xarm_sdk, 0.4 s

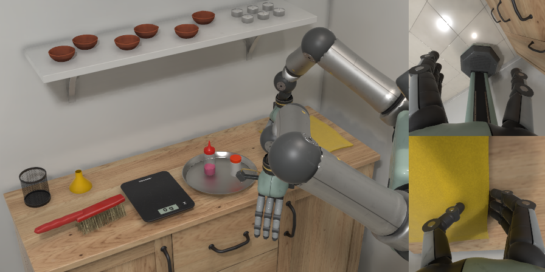R 490 -501 819, 0 0 -100, 73 68 -1, 47, tips 0 -32 144, 23 32 147, 0 32 146, -23 32 147. L 415 70 940, 0 0 -100, 0 -100 0, 126, tips 0 76 145, 23 -74 147, 0 -74 147, -23 -74 147. Camera 207 1291 1929, 26 -82 -52, -96 -29 -2
right.set_servo_cartesian([489.9, -500.5, 818.5, -179.7, 0.1, 133.2])
right.set_gripper_position(316)
right.move_thumb(0.0, -32.4, 144.4)
right.move_index(23.0, 32.4, 146.9)
right.move_middle(0.0, 32.2, 146.5)
right.move_ring(-23.0, 32.4, 146.9)
left.set_servo_cartesian([415.0, 70.2, 939.7, -179.9, 0.1, 0.0])
left.set_gripper_position(850)
left.move_thumb(0.0, 75.7, 144.9)
left.move_index(23.0, -74.1, 146.5)
left.move_middle(0.0, -74.1, 146.5)
left.move_ring(-23.0, -74.1, 146.5)

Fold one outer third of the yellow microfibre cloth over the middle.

right.set_servo_cartesian([487.4, -502.3, 817.5, -180.1, -0.2, 133.2])
right.set_gripper_position(246)
right.move_thumb(0.0, -26.4, 145.0)
right.move_index(23.0, 25.3, 146.7)
right.move_middle(0.0, 25.3, 146.6)
right.move_ring(-23.0, 25.4, 146.7)
left.set_servo_cartesian([415.6, 70.2, 939.4, -179.9, 0.1, 0.0])
